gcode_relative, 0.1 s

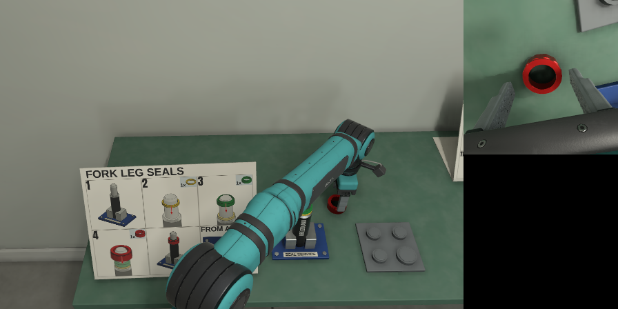R 674 530 48, 0 0 -100, -22 -97 0, 72. Base. Camera 245 -181 1041, 12 68 -72, 98 -19 -2

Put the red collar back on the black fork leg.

G91 G1 X0.4 Y0.1 Z-5.9
